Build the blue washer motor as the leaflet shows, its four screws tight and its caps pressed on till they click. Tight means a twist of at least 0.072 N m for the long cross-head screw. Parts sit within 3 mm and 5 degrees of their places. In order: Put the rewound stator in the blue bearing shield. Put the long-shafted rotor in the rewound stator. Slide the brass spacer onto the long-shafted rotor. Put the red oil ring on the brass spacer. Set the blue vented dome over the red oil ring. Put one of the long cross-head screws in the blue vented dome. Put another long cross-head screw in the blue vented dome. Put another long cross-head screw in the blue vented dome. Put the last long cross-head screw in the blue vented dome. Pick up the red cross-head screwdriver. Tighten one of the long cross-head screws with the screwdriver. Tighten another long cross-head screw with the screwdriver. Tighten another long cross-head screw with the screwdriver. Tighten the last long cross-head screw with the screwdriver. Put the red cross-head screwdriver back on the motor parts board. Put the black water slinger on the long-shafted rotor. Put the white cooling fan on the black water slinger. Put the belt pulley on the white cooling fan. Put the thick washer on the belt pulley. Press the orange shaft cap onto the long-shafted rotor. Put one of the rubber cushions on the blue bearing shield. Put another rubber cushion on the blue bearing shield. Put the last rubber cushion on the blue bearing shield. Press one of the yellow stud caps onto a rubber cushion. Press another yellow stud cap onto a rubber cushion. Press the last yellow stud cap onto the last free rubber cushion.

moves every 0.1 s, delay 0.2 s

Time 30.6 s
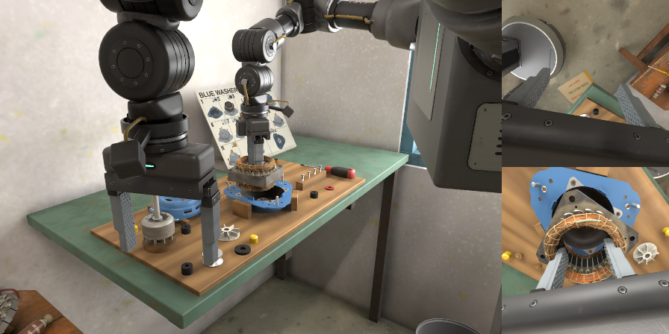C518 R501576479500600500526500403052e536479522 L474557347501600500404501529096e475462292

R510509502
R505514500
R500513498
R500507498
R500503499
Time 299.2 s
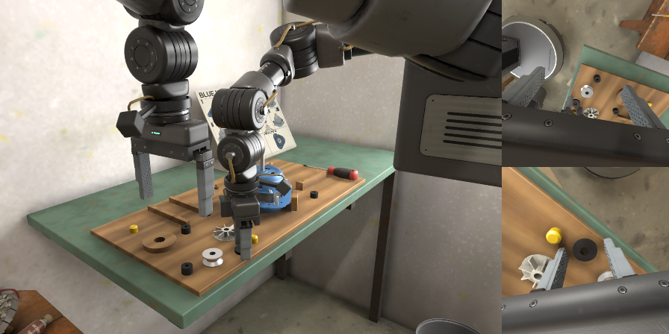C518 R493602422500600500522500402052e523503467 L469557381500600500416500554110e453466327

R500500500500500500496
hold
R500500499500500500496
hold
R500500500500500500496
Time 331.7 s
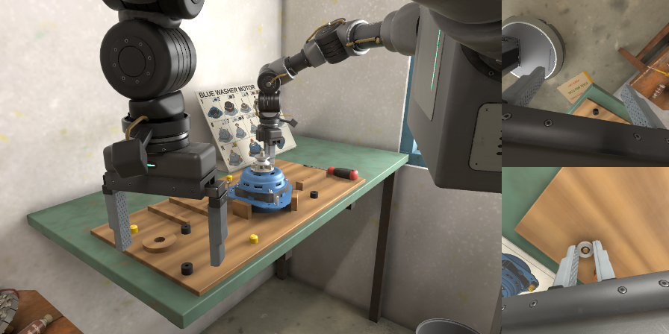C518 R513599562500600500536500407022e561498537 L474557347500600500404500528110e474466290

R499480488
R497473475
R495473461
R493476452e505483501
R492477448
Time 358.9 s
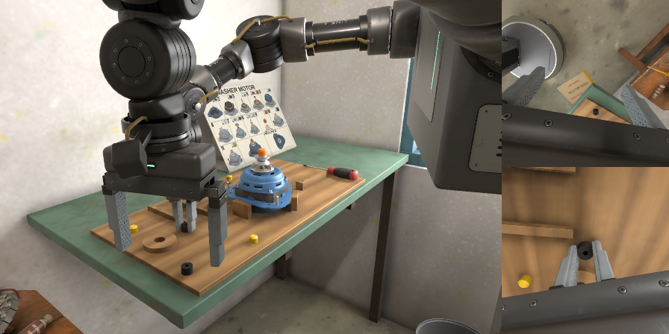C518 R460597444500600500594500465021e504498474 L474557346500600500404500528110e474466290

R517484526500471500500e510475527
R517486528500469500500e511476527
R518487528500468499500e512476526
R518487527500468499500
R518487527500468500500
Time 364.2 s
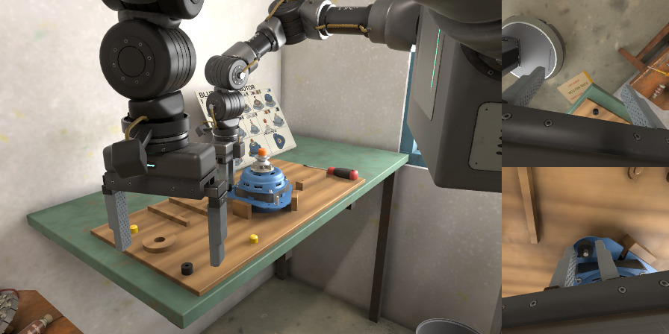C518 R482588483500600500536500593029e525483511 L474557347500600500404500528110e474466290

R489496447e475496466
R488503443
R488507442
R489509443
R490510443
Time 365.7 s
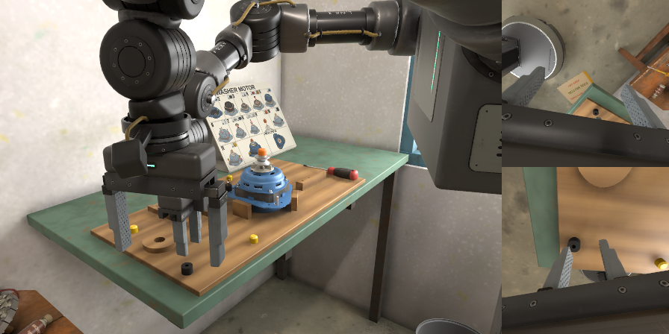C518 R467593405500600500536500593040e501494447 L474557346500600500404500528110e474466290

hold
hold
hold
R501504500
R501509501
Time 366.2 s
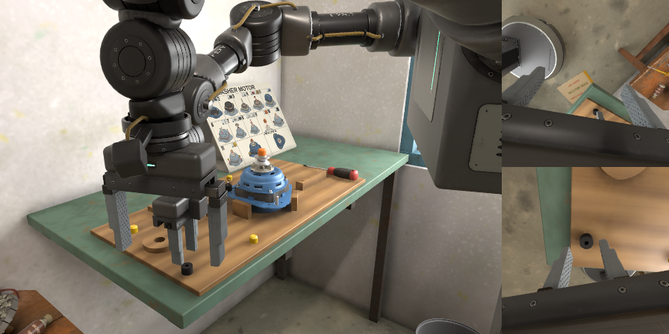C518 R467593404500600500536500593040e501495446 L474557346500600500404500528110e474466290

R501515501
R500517501
R500515501
R500511500
hold
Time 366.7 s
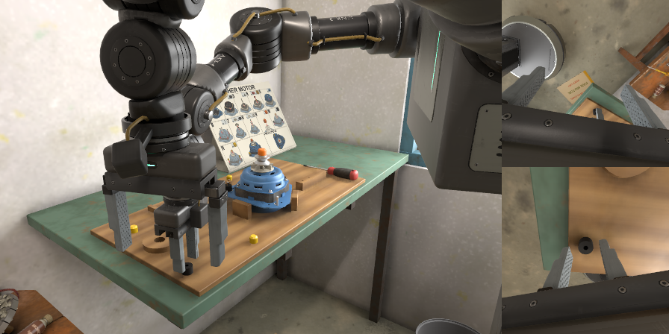C518 R467600404500600500536500593040e501499445 L474557346500600500404500528110e474466290

R500502500
hold
R500500501500500500492
hold
hold
R500499500500500500492
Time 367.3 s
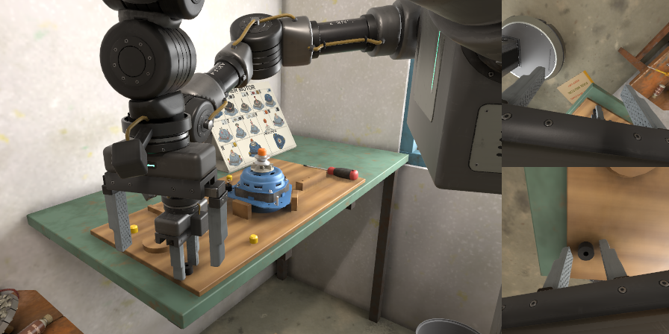C518 R467602404500600500536500593035e501501445 L474557346500600500404500528110e474466290

R500500500500500500492
R500500500500500500492
R501500500500500500492
hold
R500500500500500500492
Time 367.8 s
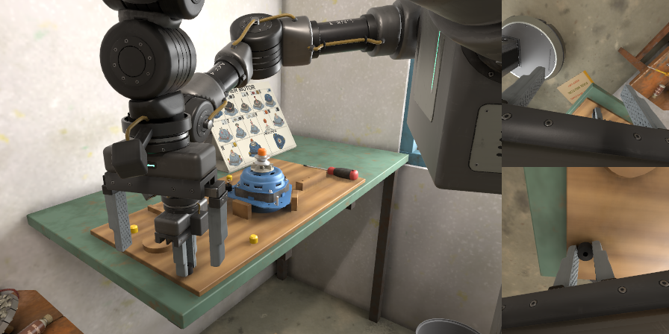C518 R467601404500600500536500593021e501501445 L474557346500600500404500528110e474466290

hold
hold
hold
R505491505500495500500
R509483511500488500500
R515482520500478500500
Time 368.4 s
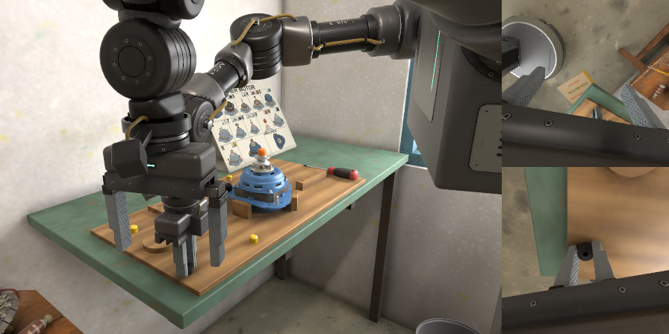C518 R467601404500600500534500594021e501500446 L474557346500600500404500528110e474466290

R521488526500471499500
R524491529500467499500e502476531
R524491529500467499500
R524490529500467500500
R524491529500467500500
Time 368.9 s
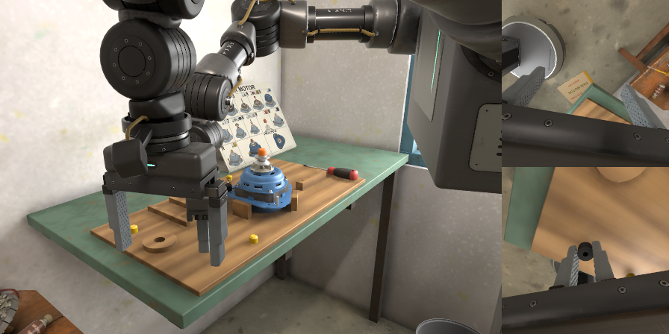C518 R477594417500600500486500599021e502488460 L474557347500600500404500528110e474466290

R523491530500467499500
R523491530500467499500
R524491530500467499500e510488531
R524491529500467500500e512492535
R524491529500467500500e513499536
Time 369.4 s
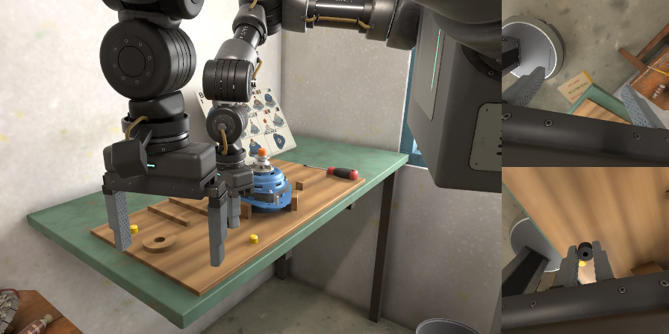C518 R490589433500600500429500571021e506479475 L474557346500600500404500528110e474466290

R523491529500466500500e514496533
R524491529500466499500e516498534
R524491529500466499500e518500534
R523491529500467500500
R523491529500467500500
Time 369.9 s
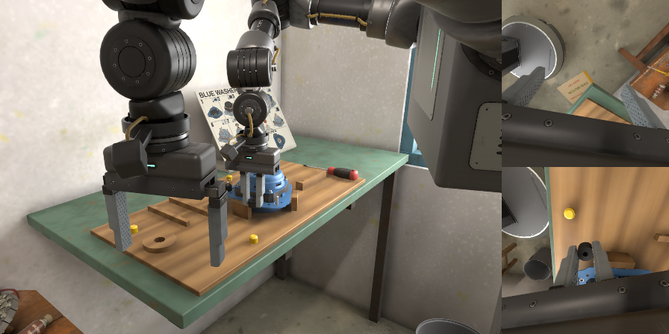C518 R502584448500600500402500519021e513477494 L474557346500600500404500528110e474466290

R524491529501467500500e522496532
R523492527501469499500e523502533
R516497519500478499500
R508501511500487500500
R503504504
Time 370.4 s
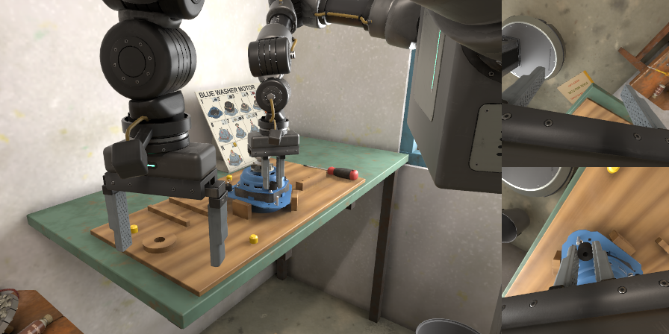C518 R512581460500600499404500471021e524477509 L474557347500600500404500528110e474466290

R501503501
hold
hold
R500500500
hold
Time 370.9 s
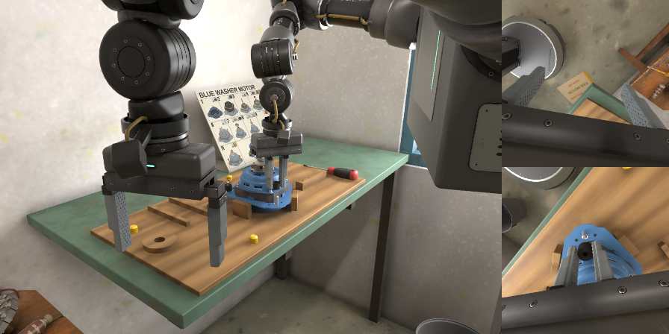C518 R513582461500600500405500468021e525478510 L474557346500600500404500528110e474466290

hold
R501503497
R502506494
R502508493
R502509493
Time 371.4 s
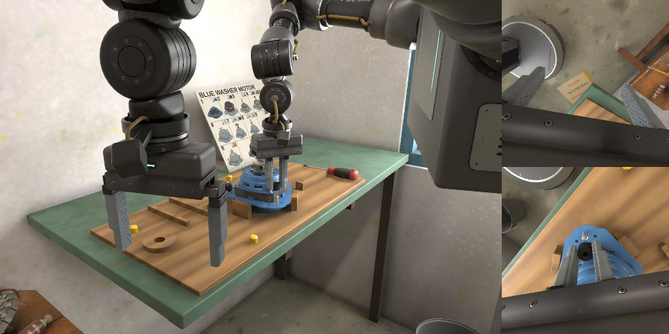C518 R513583460500600500405500468021e524479509 L474557347500600500404500528110e474466290

R501509496
R501508499
R500505500
R500505500
hold
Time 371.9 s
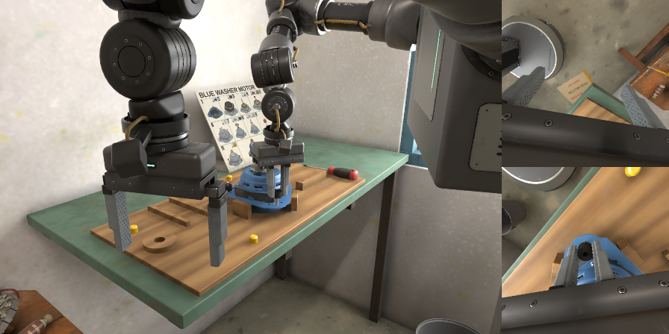C518 R513586458499600500405499468021e522482508 L474557346500600500404500528110e474466290

hold
hold
hold
R500506500
R500513500
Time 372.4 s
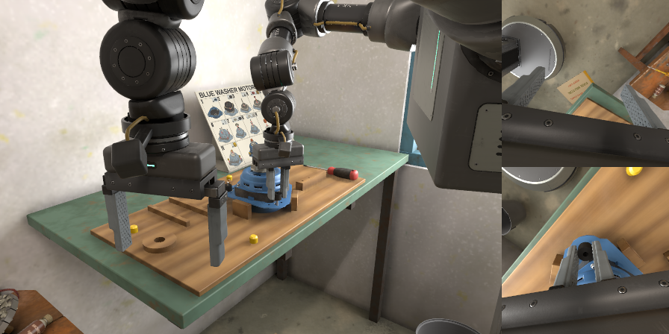C518 R513588458500600500405500468021e522483508 L474557346500600500404500528110e474466290

R500513500
R500508500
hold
hold
R500501500500500500514
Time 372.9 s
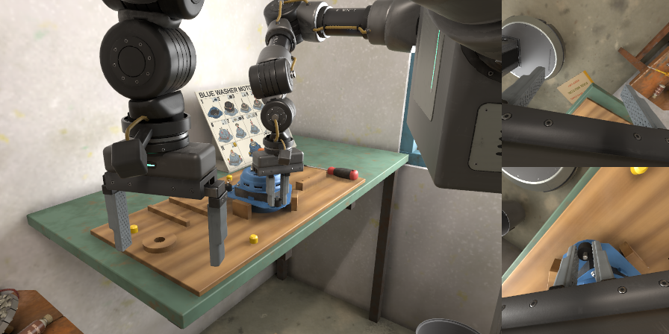C518 R513592458500600500405500468021e521487508 L474557347500600500404500528110e474466290

R500501500500500500508
hold
hold
hold
hold
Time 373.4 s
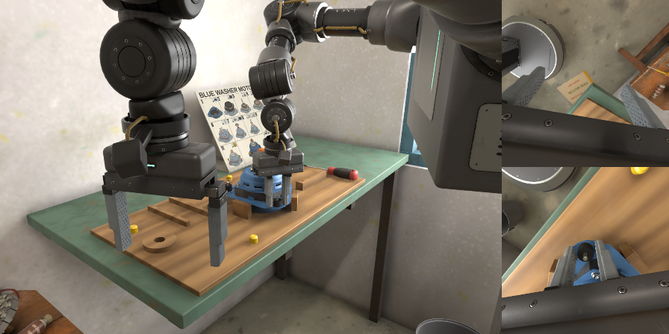C518 R513592458500600500405500468029e521487507 L474557346500600500404500528110e474466290

R500498500
R500489500
R499481498500500500507
R494479488
R487484475e484485475
R480498463e474495460
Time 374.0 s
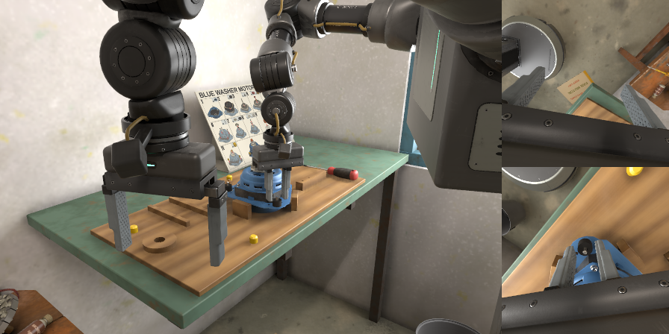C518 R512586457499600500405499468032e521482506 L474557347500600500404500528110e474466290

R475512456e471509454
R475519455500500499500e474519456
R478519460e479521459
R484514472
R490508482
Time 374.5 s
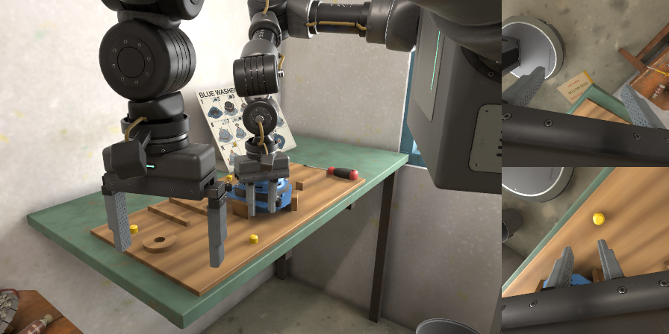C518 R500592435501600500405501468036e508486486 L474557346500600500404500528110e474467290

R496504492
hold
R500500500
hold
hold
R500508500
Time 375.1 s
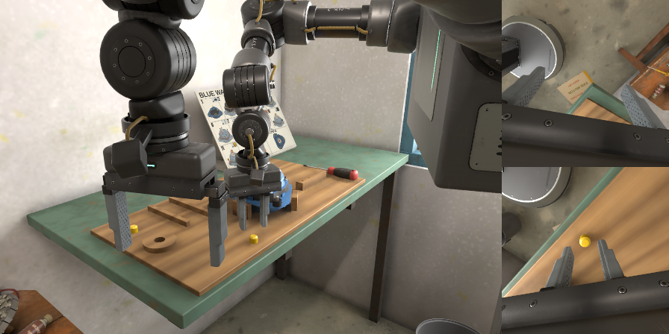C518 R499593432500600500405500468036e506488481 L474557347500600500404500528110e474466290

R500516500
R500520500
R500518501
R501511501
hold
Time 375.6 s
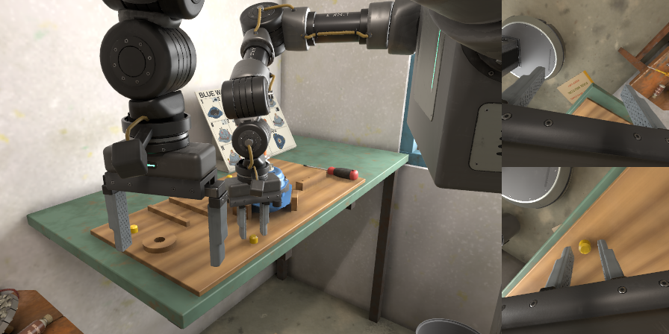C518 R499600432500600500405500468036e506494480 L474557346500600500404500528110e474466290

hold
R500499500500500500464
hold
hold
hold
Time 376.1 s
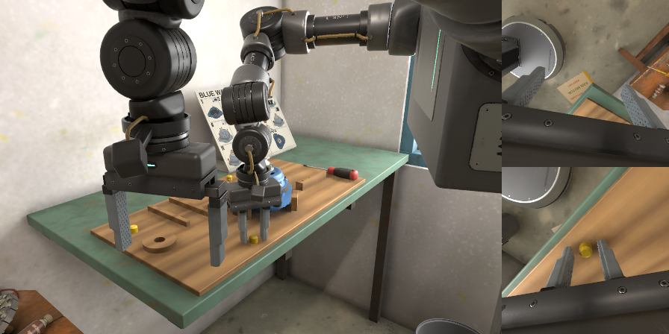C518 R499601432501600500405501468018e506495480 L474557346500600500404500528110e474466290

hold
R500500500
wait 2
R503489506500499501500
R507477514
R512471526500498500500
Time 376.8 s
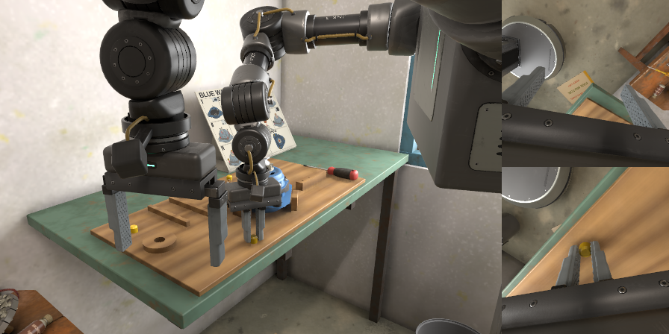C518 R499598433499600500405500467017e506494481 L474557346500600500404500528110e474466290

R517472535500497499500
R520473541500496499500
R521474542500496500500e526473539
R521477543500496500500
R519480540500497499500
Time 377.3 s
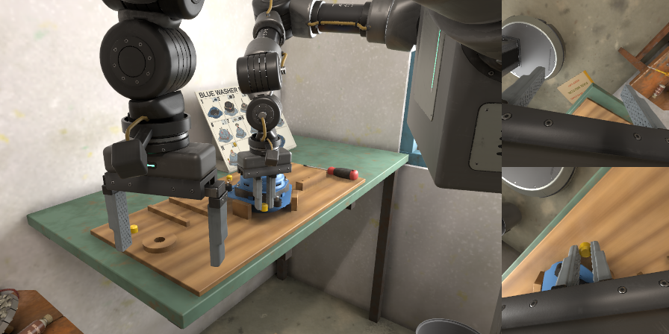C518 R508584452499600500407499462017e516481499 L474557347500600500404500528110e474466290

R513490526500498499500
R506499511
R500504502
R499503500
hold
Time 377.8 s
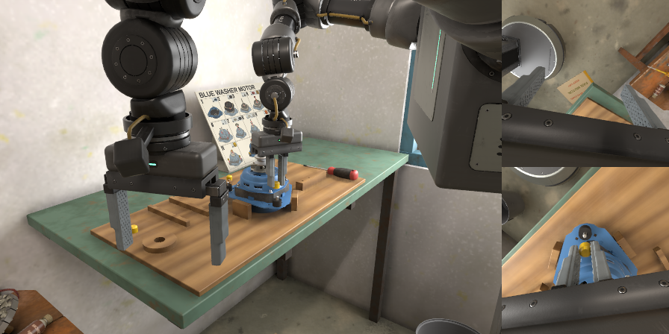C518 R513581461500600500408500460017e525477510 L474557347500600500404500528110e474466290

hold
hold
hold
R501503496
R502506494
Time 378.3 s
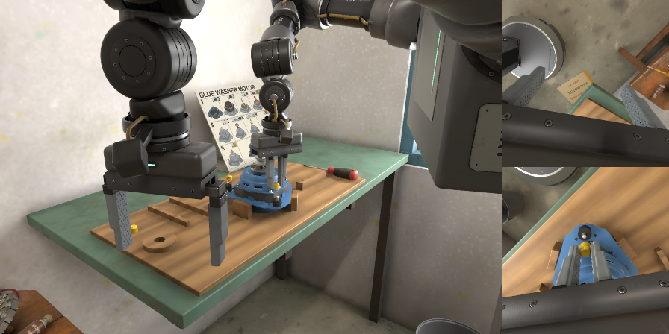C518 R513582461500600500408500460017e525477510 L474557347500600500404500528110e474466290

R503509494
R502509496
R501509497
R501507499
R500505500
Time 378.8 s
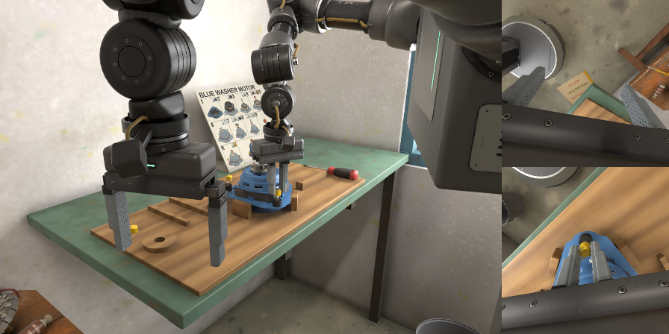C518 R513585459500600500408500460017e522481508 L474557347500600500404500528110e474466290

R500503500
hold
hold
hold
R500503500
R500505500
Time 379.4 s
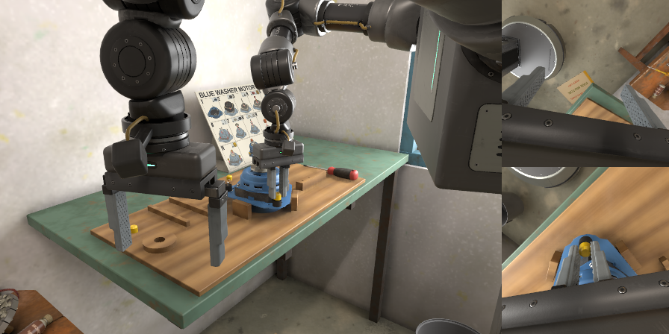C518 R513587459500600500408500460017e522482508 L474557346500600500404500528110e474466290

R500506500
R500506500
R500507500
hold
hold
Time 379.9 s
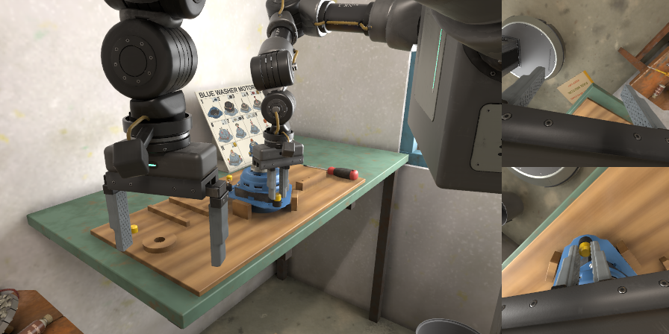C518 R513588459500600500408500460017e522483508 L474557346500600500404500528110e474466290

R501504500
R501501500
R501500500
R501499500
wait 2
R500499500500500500514
R500499500500500500508
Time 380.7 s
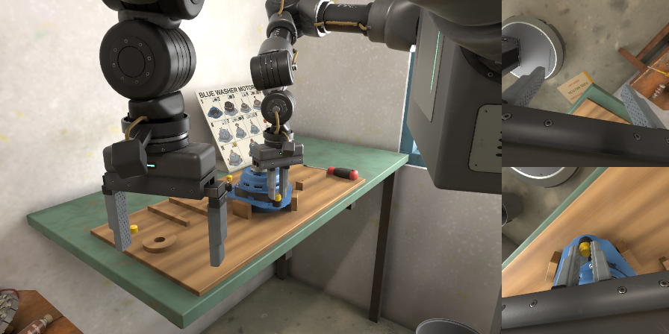C518 R513588459500600500408500460017e522483508 L474557346500600500404500528110e474466290

hold
hold
R500497500
R500492500
R501487500
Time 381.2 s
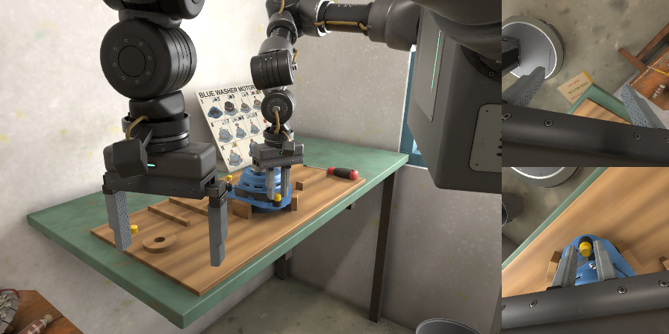C518 R513587459500600500408500460025e522482508 L474557346500600500404500528110e474466290

R500486500e501485497
R500490500e501488499
R500495500
hold
hold
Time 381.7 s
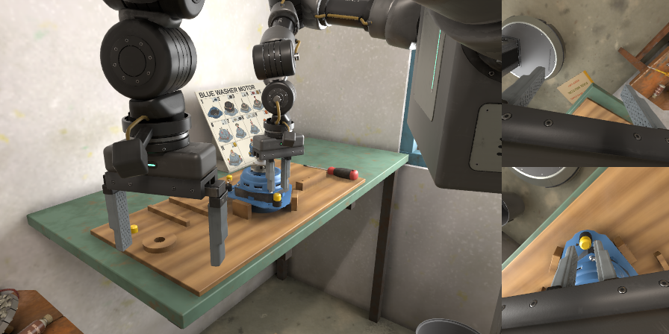C518 R514582459500600500408500460025e523477508 L474557346500600500404500528110e474466290

hold
B500500501
B500500511
B500500528
L500500498 B500500545
R499499497 B500500556
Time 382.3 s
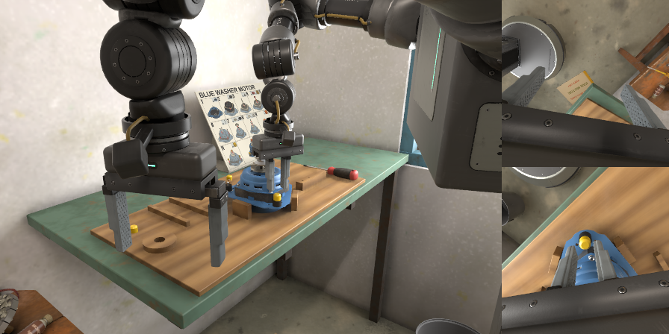C518 R511582456500600499410499457025e518477505 L475557343500600500403500525110e477466285

B500500559
B500500552
B500500540
B500500522
R501501503
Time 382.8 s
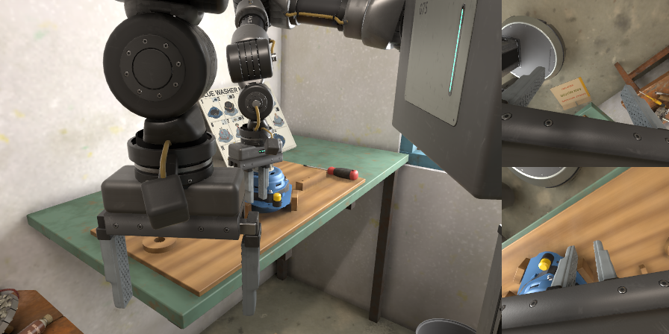C518 R498582439500600500419500441025e496477488 L484557321500600501400500507110e498466265

L500500502
hold
hold
hold
R491501501500502500511
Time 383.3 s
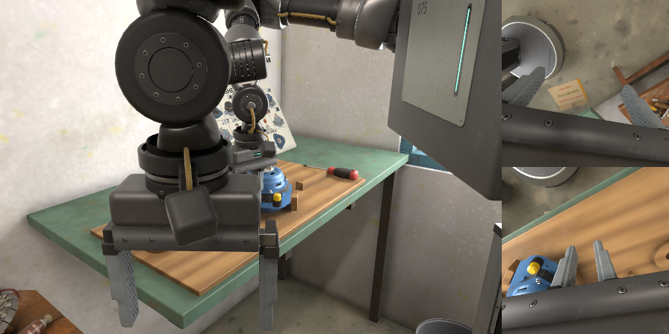C518 R497582437500600500421500439025e495477487 L486557319500600500400500504110e499466264

R480503503500504500500
R465506505500506500500
R454508506500508500500
R448508506500509500500
R447508506500510500500
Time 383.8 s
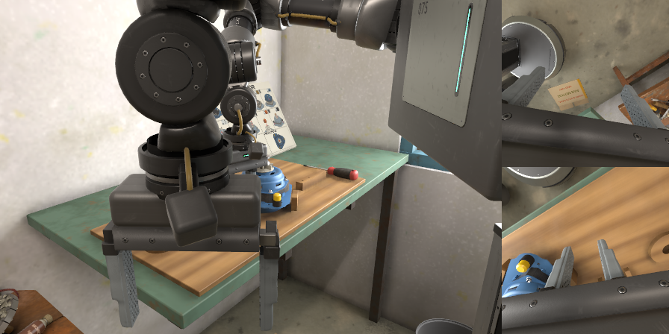C518 R485584439500600500416500446036e495479488 L486557319500600500400500504110e499466264

R449508507500510500500e493506486
R449508507500509501500
R448508507500509501500
R448508507501510501500
R448508507501510501500
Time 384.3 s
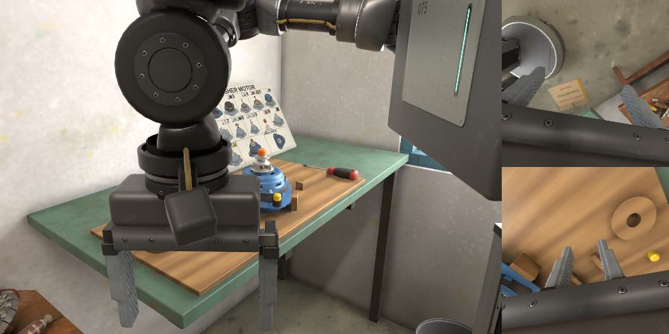C518 R461588442500600499409500459036e491484481 L486557319500600500400500504110e499466264

R448509506500509501500
R453508506500508500500
R460507505500507500500
R472504503501506501500
R483503502
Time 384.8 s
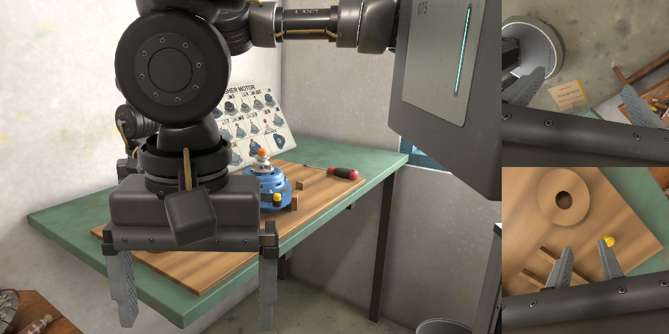C518 R436592445501600500403501474036e486493463 L486557319500600500400500504110e499466264

R492501501
hold
hold
R500500500500501500500
hold
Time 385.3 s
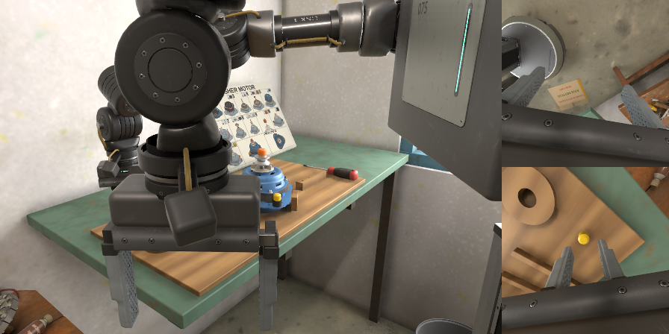C518 R429593446500600500403500478036e485496458 L486557319500600500400500504110e499466264

hold
R502508498
R502516497
R502520498
R500517499
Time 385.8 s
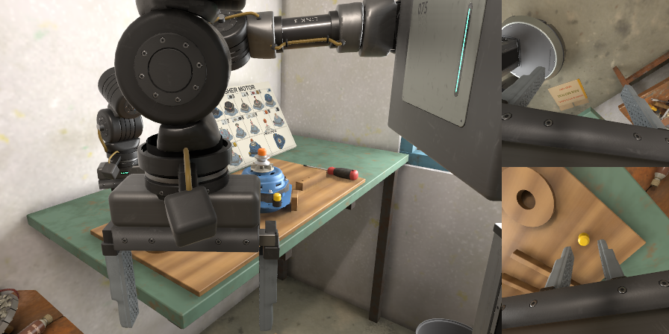C518 R430597445500600500402500479036e485499457 L486557319500600500400500504110e499466264

R500511500
hold
hold
R501500500500500500464
R500500500
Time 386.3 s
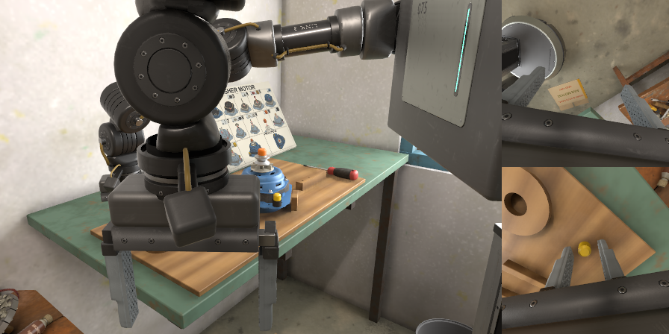C518 R430601445500600500402500479036e486503455 L486557319500600500400500504110e499466264

hold
hold
hold
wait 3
R506491504500505500500
R512483508500512500500
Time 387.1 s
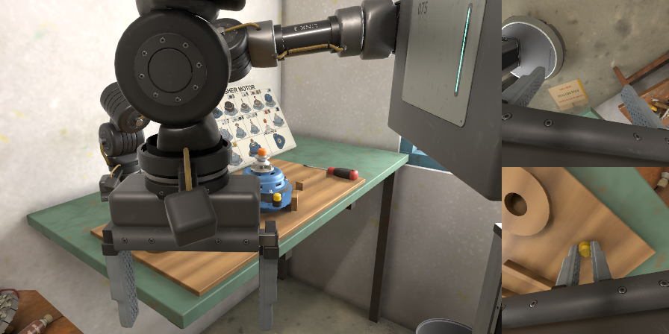C518 R429601445500600500402500479017e486503455 L486557319500600500400500504110e499466264

R521481515500521500500
R529486520499528500500
R531489522499532500500
R532490522500533500500
R532490522500533499500
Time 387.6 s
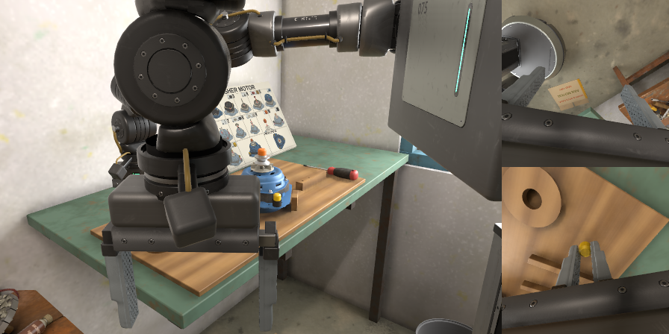C518 R439594451500600500401500511017e489495476 L486557319500600500400500504110e499466264

R532490522500533499500
R532490522500533499500
R532490522500533500500
R532490522500533500500
R533491522499534500500
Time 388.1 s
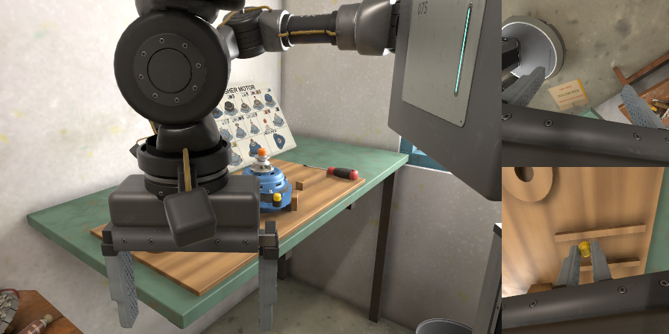C518 R455589462500600500423500564017e499493498 L486557319500600500400500504110e499466264

R533491522500533499500
R532490522500533499500e525495529
R532490522500533499500e525489527
R532490522500533500500e527487527
R532490522500533500500e528490525
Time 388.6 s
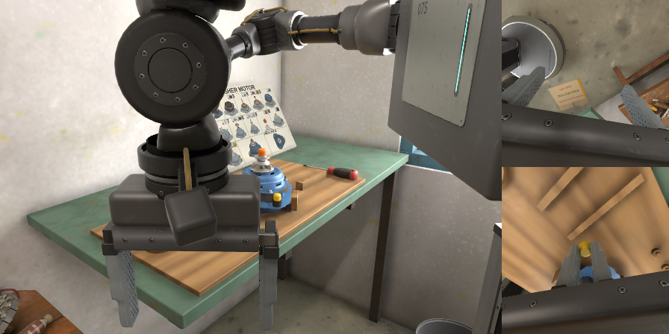C518 R473584475500600500477500597017e512491514 L486557319500600500400500504110e499466264

R530491521500532500500
R522496515500522499500
R511501508500512499500
R504504503
hold
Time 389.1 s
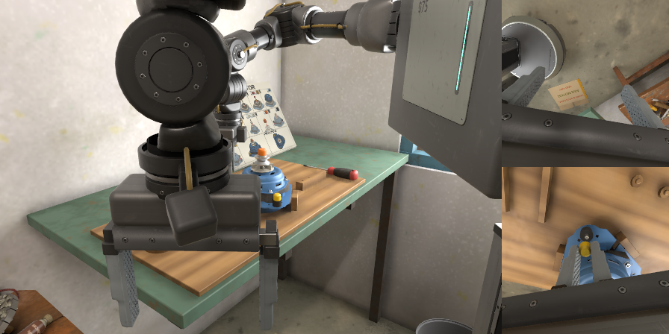C518 R485580483500600500519500598017e523489524 L486557319500600500400500504110e499466264

R500502500
hold
hold
hold
hold
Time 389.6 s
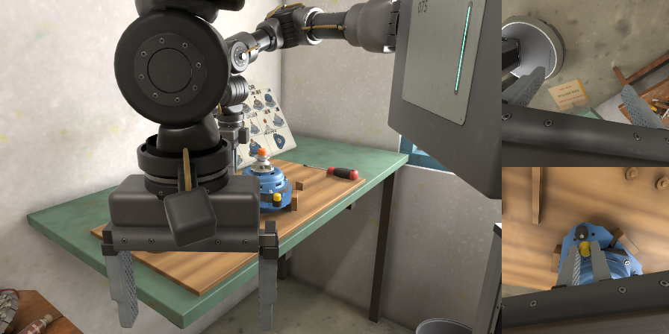C518 R485582484500600500522500598017e523489524 L486557319500600500400500504110e499466264

R497502499
R494505499
R493508500
R494509500
R496509500
